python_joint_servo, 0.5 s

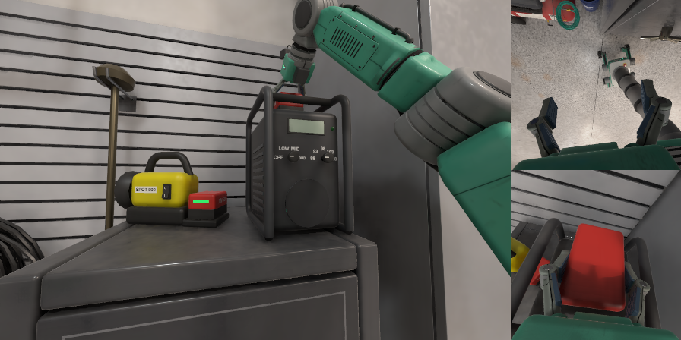R joints 155 22 75 38 -89 -96 -155, 533 -391 902, 77 -24 -59, -30 -95 0, 77. L joints 170 12 19 132 -21 -44 32, 337 226 352, 0 0 -100, 0 -100 0, 116. Torso joints 490. Base. Head -30 -3. Camera 121 -46 672, 87 -50 5, -50 -87 0
right.servo_j([2.699, 0.376, 1.316, 0.659, -1.553, -1.679, -2.710])
right.gripper.move(0.077)
left.servo_j([2.971, 0.213, 0.328, 2.303, -0.368, -0.776, 0.566])
left.gripper.move(0.116)
torso.move(0.490)
base.move(0.000, 0.000, 0.000)
head.move(-0.522, -0.054)

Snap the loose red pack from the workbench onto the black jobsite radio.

right.servo_j([2.697, 0.425, 1.323, 0.757, -1.559, -1.669, -2.661])
right.gripper.move(0.068)
left.servo_j([2.972, 0.213, 0.328, 2.304, -0.368, -0.775, 0.566])
head.move(-0.521, -0.052)
